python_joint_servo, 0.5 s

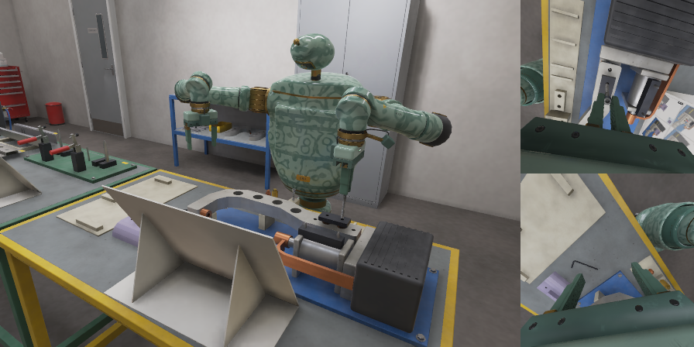R joints 110 66 -85 120 145 -125 39, 418 -301 207, 0 0 -100, -87 50 0, 84. L joints 100 42 -74 86 138 -134 0, 553 255 205, 1 0 -100, 100 -6 1, 12. Torso joints 281. Base. Camera 1356 419 545, -83 -43 -36, -46 89 2
right.servo_j([1.918, 1.154, -1.479, 2.088, 2.525, -2.183, 0.674])
right.gripper.move(0.084)
left.servo_j([1.744, 0.727, -1.297, 1.505, 2.407, -2.330, 0.004])
left.gripper.move(0.012)
torso.move(0.281)
base.move(0.000, 0.000, 0.000)

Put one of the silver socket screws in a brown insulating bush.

left.servo_j([1.723, 0.727, -1.291, 1.508, 2.384, -2.316, -0.007])
left.gripper.move(0.000)
